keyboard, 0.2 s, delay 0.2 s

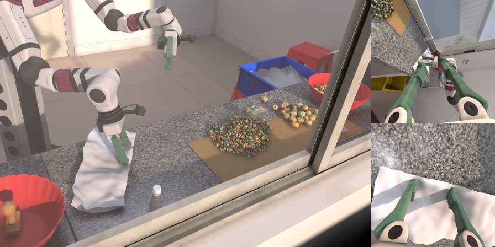R -135 661 818, 26 96 0, 3 0 -100, 66. L -21 484 1100, 0 21 -98, 0 -98 -21, 30. Camera 1433, 4 56 83, 100 -8 0

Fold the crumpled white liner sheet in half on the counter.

R> d7 r1 e6 l1
